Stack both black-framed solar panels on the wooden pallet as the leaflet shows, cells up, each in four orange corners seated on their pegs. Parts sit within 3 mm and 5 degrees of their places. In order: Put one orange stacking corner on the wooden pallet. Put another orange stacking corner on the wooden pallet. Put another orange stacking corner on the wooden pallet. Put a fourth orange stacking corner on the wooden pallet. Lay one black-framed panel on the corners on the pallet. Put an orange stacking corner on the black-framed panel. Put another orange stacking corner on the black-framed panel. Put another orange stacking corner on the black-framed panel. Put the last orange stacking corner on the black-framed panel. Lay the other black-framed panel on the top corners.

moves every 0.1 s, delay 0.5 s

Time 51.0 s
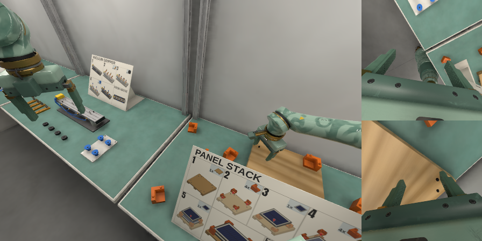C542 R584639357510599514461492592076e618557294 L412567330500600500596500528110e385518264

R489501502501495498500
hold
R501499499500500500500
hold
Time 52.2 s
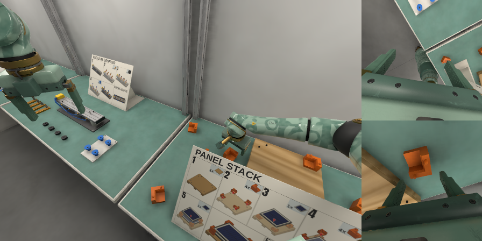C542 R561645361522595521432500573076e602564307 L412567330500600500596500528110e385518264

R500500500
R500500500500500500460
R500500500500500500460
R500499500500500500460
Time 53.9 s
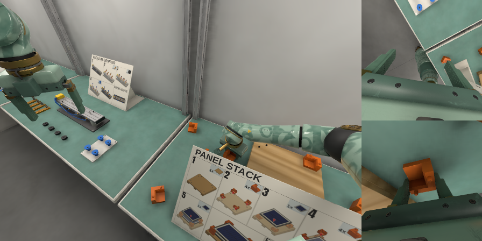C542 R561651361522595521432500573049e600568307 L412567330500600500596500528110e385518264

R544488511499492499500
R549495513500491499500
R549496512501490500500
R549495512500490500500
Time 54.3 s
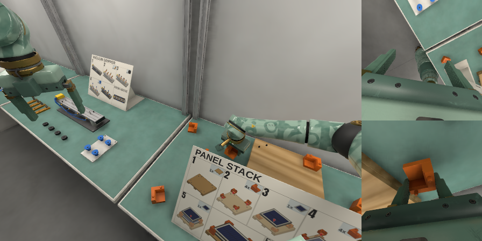C542 R565639362521595522429499571049e606561305 L412567330500600500596500528110e385518264

R548496511500491499500
R539496509500493499500
R528497506501495500500
R515498504501497500500
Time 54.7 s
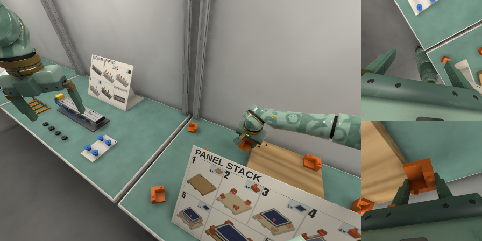C542 R581635367519595524422500563049e614556299 L411567330500600500596500528110e385518264

hold
hold
R499499499
R500500499
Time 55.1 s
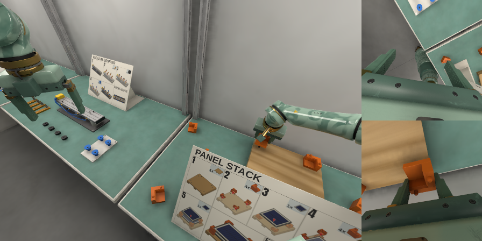C542 R600634372516595526415500552049e618554295 L411567330500600500596500528110e385518264

R501506499
R501512498500501500500
R500514498
R499513498
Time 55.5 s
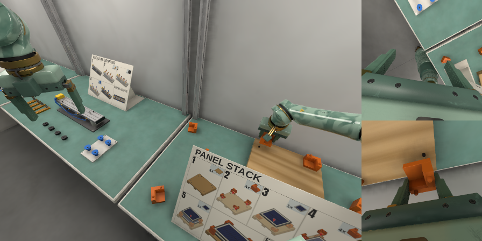C542 R601634372516595527414500551049e618554295 L411567330500600500596500528110e385518264

R500511499
R500509499
R500508499
R500508500
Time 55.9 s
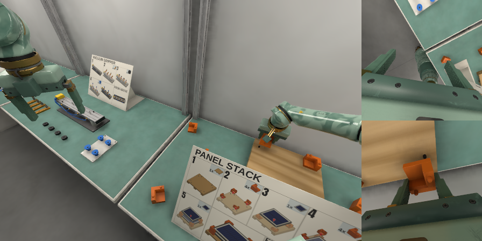C542 R601637372516595527415500552049e617556295 L411567330500600500596500528110e385518264

hold
hold
hold
R500503499500500499527
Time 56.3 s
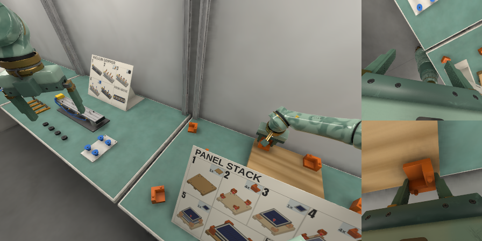C542 R601642372516595527415500552049e616558296 L411567330500600500596500528110e385518264

hold
hold
R500499500
R500496499
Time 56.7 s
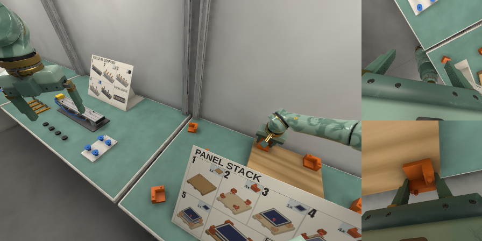C542 R601643372516595527415499552049e616558296 L412567330500600500596500528110e385518264

R500485500
R499472500500501500500
R493460499499504501500
R485456498498507503500
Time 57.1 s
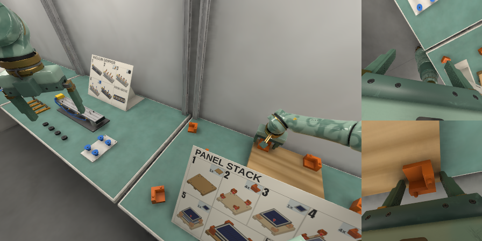C542 R601644371516595527415500552076e616558296 L411567330500600500596500528110e385518264

R469468496498511504500
R454484494497514505500
R445496494496515505500
R443499494496516506500
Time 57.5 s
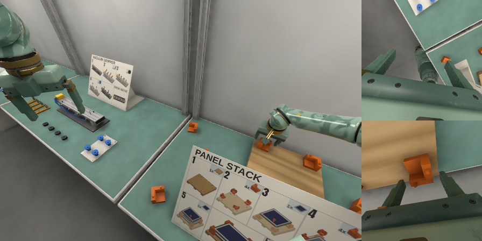C542 R599631371516595526417500555076e618554295 L411567330500600500596500528110e385518264

R444500494496516506500
R444500493497515505500
R443501493497514505500
R444502493497514505500
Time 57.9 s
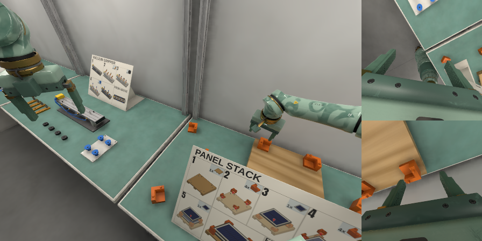C542 R583625369515597519427497568076e615553299 L411567330500600500596500528110e385518264

R445506494496516506500
R447513494496517506500
R453524494496516506500
R461533494497516506500
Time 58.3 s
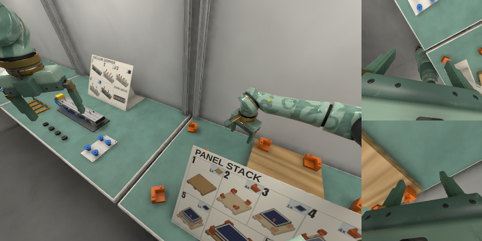C542 R560625366511599511444497583076e604556308 L411567330500600500596500528110e385518264

R473532495498513505500
R484526497498509504500
R492515499499505502500
hold
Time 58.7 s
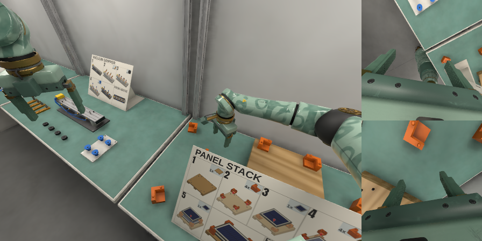C542 R538630363505600503466499594076e590562315 L412567330500600500596500528110e385518264

hold
R501500499
hold
hold
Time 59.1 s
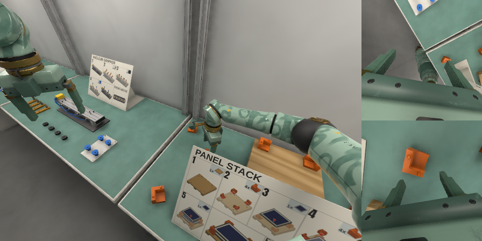C542 R529641362500600499480501598076e583570315 L412567330500600500596500528110e385518264

hold
hold
hold
R499500498500508501500
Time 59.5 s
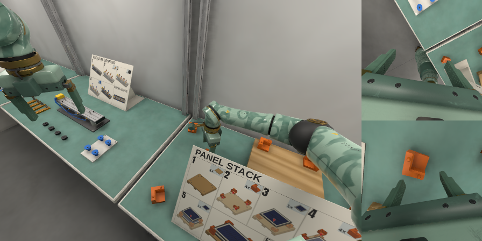C542 R530642362500600500480500598076e583570315 L412567330500600500596500528110e385518264

R497500495501517501500
R496500492501525500500
R494500491500530500500
R494504492500528500500
R495510493500522500500
R498517496500512500500
R500521498
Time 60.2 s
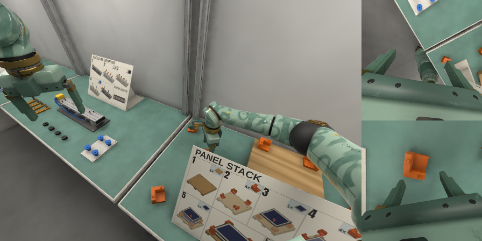C542 R528642360500600500501500600076e584571314 L411567330500600500596500528110e385518264

R500517500501501500500
R500510500501500501460
R500503500500500501460
R500500499500500500460
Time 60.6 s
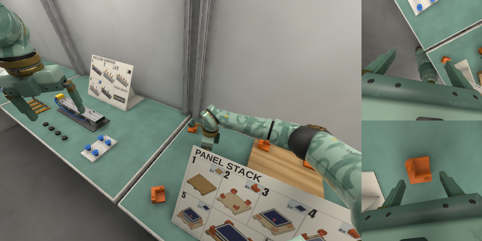C542 R527645357500600500532500595076e582575313 L412567330500600500596500528110e385518264

R500500499500500500490
R500500499500499500490
R500500500500500500490
hold
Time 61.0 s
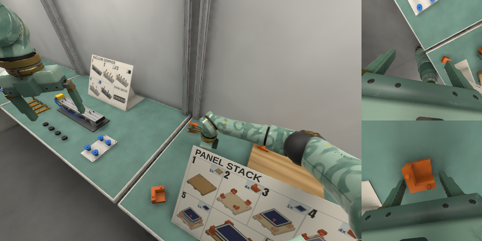C542 R527651358499600500534500594050e581577312 L412567330500600500596500528110e385518264

hold
hold
hold
R500486500
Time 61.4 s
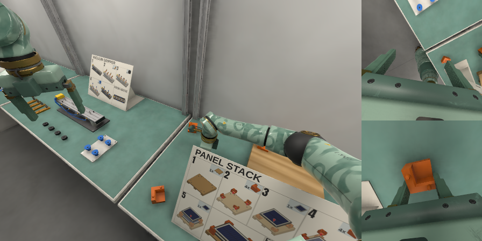C542 R527651358499600500534500594049e581577312 L411567330500600500596500528110e385518264

R501472499500501500500
R508463493500509500500
R516465485500519500500
R525476478500529500500
R531490472499536500500
R534497469499540500500e536505474
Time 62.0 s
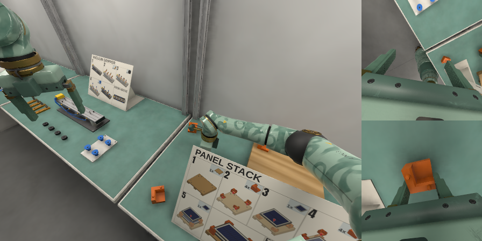C542 R527644357499600501535500594049e583575312 L412567330500600500596500528110e385518264

R535498469500541500500
R535498469500540500500
R534497469500540500500
R534497468500540500500
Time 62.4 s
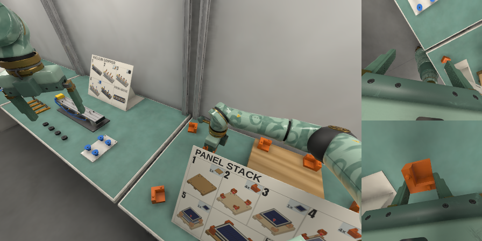C542 R536636349500600501566500575049e596571308 L411567330500600500596500528110e385518264

R534497469499540500500
R534498469499540500500
R533498470500538500500
R527498476500531500500
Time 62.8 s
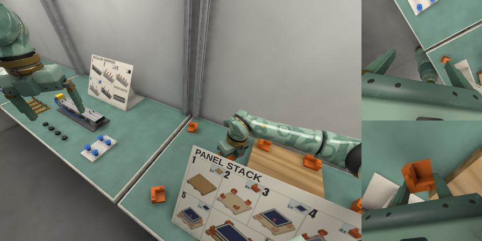C542 R552634335500600501598500518049e611571295 L412566330500600500596500528110e385518264

R519498483500523500500
R510499490499513500500
hold
hold
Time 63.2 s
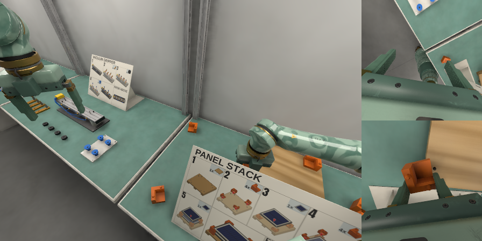C542 R565634324500600501595500468049e623563283 L412566330500600500596500528110e385518264

hold
R500506498
R501512496
R501515495501500500500
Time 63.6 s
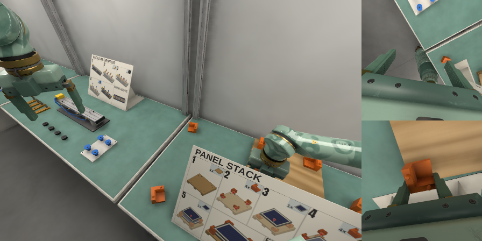C542 R570634319500600500586500448049e627557279 L412566330500600500596500528110e385518264

R500513497
R500511498
R500510499
R500509499
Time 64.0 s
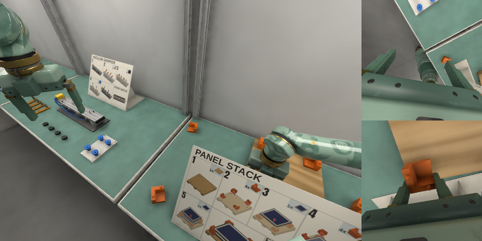C542 R570637318500600500586500449049e627559279 L412566330500600500596500528110e385518264

R500508500
hold
hold
hold
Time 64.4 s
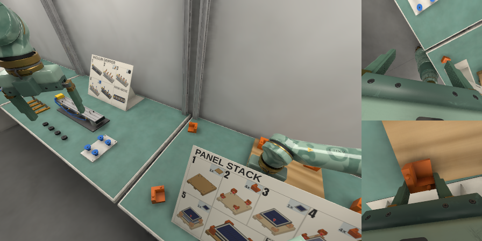C542 R570641318500600500586500448049e626561278 L412566330500600500596500528110e385518264

R500503500500500500527
hold
hold
hold
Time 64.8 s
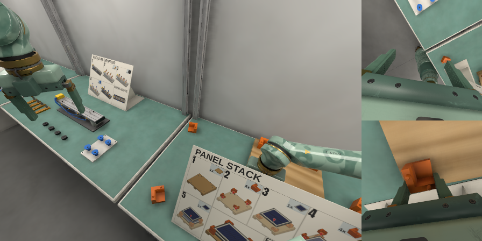C542 R570643318500600500586500448049e626562278 L412566330500600500596500528110e385518264

R500497499
R500485499
R498472501500499500500
R492463507500494501500
R483460513500489502500
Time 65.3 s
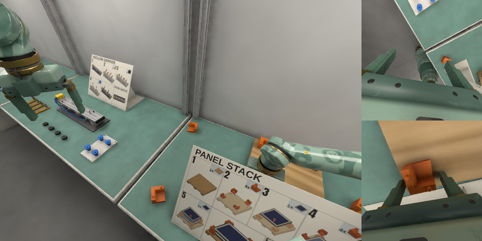C542 R570644318500600500586500448076e626563278 L412566330500600500596500528110e385518264

R473463520500483502500
R466470526500479502480
R462474530500476501500
R461475530499476501500
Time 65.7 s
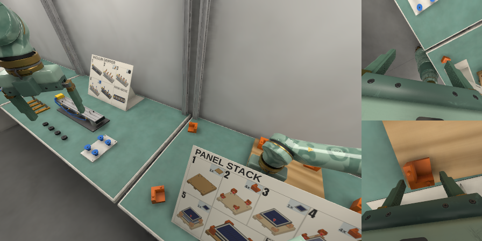C542 R570636318500600500586500450076e627558279 L412566330500600500596500528110e385518264

R461475529499476501500
R461475528500476501500
R461474527501476501500
R462474527500477500500
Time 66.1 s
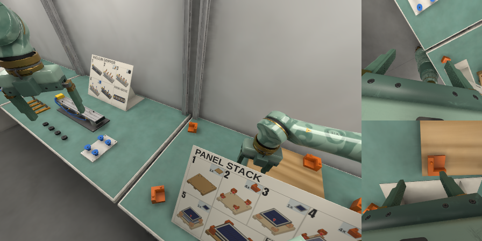C542 R558622327497600500596503474057e619564289 L412566330500600500596500528110e385518264

R462474527500477500500
R461473527500477500500
R461473526501476500500
R462473526501476500500
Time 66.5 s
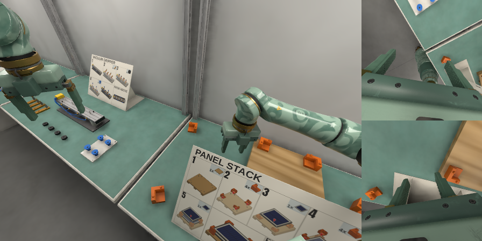C542 R542611339496600499599504509056e605564305 L412566330500600500596500528110e385518264

R462472525501477500500
R461472525502477499500
R461472524502476499500
R463472523502477500500
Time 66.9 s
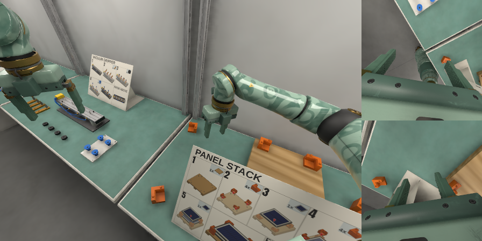C542 R525600350497600497591504542056e587557317 L412566330500600500596500528110e385518264

R470477518502481500500
R478483513502486500500
R488491507501492500500
hold
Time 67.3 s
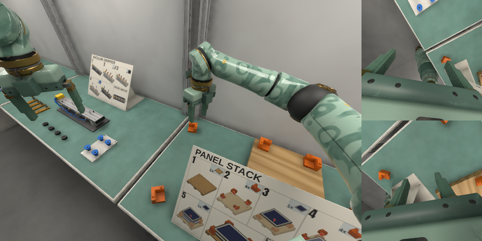C542 R509588361500600498571502571056e568545324 L412566330500600500596500528110e385518264

hold
hold
B500500499
B500500494
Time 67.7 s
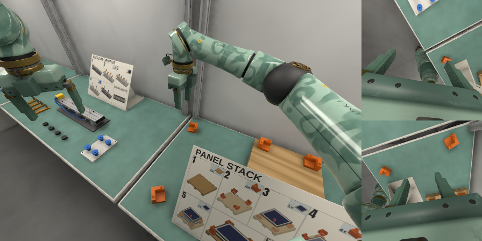C542 R497579368500600499551500586056e555537325 L412566330500600500596500528110e385518264

B500500487
B500500479
B500500472
B500500465
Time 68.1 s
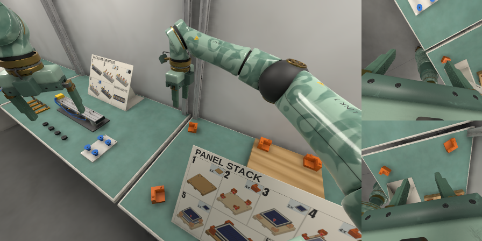C542 R497579368500600500550500587056e555537325 L412566330500600500596500528110e385518264

B500500459
B500500453
B500500447
B500500441
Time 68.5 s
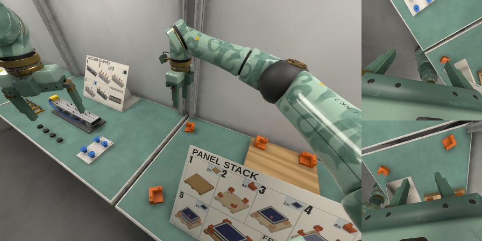C542 R497579368500600500550500586056e556537324 L412566330500600500596500528110e386518265

B500500436
B501500431
B501500427
B500499422
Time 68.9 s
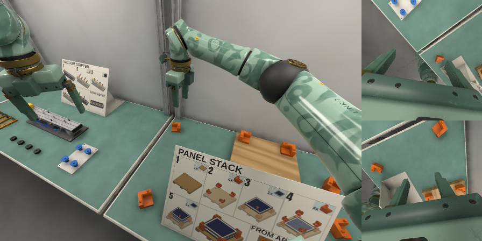C542 R497579368500600500550500586056e555537325 L412566330500600500596500528110e385518264

B500499419
B500500417
B500500415
B500500413
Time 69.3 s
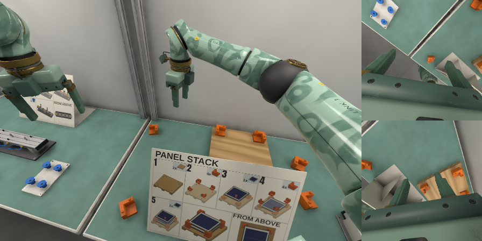C542 R497579368500600500550500586056e555537325 L412566330500600500596500528110e385518264

B500500413
B500500413
B500500412
B500500413
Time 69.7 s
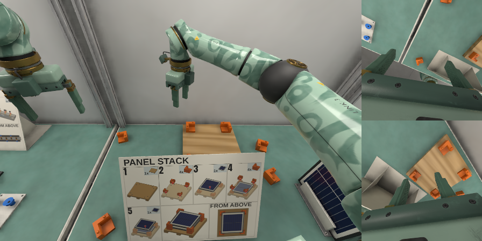C542 R497579368500600500550500586056e558537323 L412566330500600500596500528110e387518267

B501499415
B501499417
B500500420
B500500423
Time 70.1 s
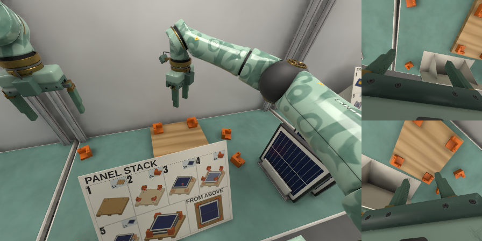C542 R497579368500600500550500586056e555537325 L412566330500600500596500528110e385518264

B500500427
B500500431
B500500436
B500500441
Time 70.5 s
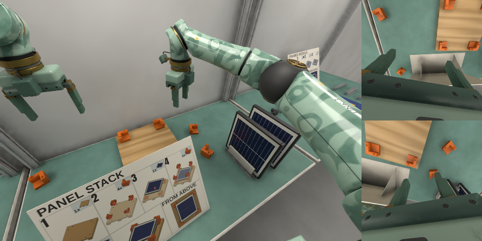C542 R497579368500600500550500586056e555537325 L412566330500600500596500528110e385518263

B500500447
B500500453
B500500459
B500500466
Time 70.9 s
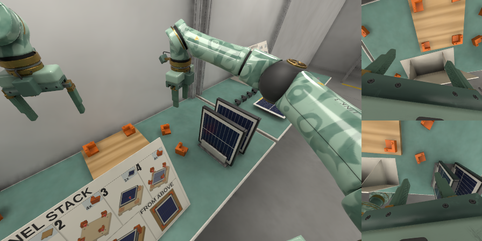C542 R497579368500600500550500586056e555537325 L412566330500600500596500528110e385518264

B500500473
B500499480
B500500487
hold
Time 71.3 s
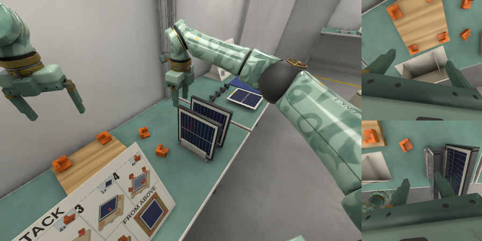C542 R497579368500600500550500586056e556537324 L412566330500600500596500528110e386518265

hold
hold
hold
hold
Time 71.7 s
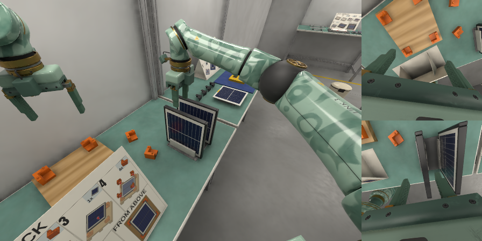C542 R497579368500600500550500586056e554537325 L411566330500600500596500528110e385518264

R502508499
R503517499500501500500
R505526498500502500500
R507531498
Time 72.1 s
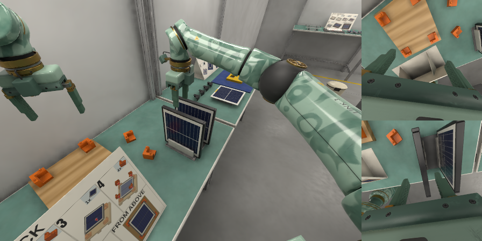C542 R497579368500600500550500586056e555537325 L412566330500600500596500528110e385518264

R505532498500501500500
R503530499
R501530499
R500529499
